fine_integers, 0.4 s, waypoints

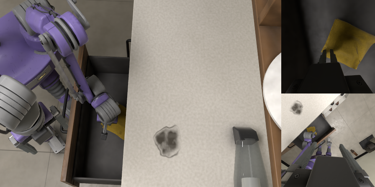R 426 -38 1197, 0 0 -100, 0 -100 0, 80. L 330 151 641, -15 -2 -99, 70 70 -12, 12. Camera 698 6 1899, -27 26 -93, 67 74 1
42576,-3847,119676,-31415,-1,-14,8000,32988,15121,64055,-11590,-27764,1208,1179

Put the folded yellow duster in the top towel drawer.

42595,-3847,119675,-31415,0,-12,8000,34780,16262,63921,-11663,-28122,-123,1200
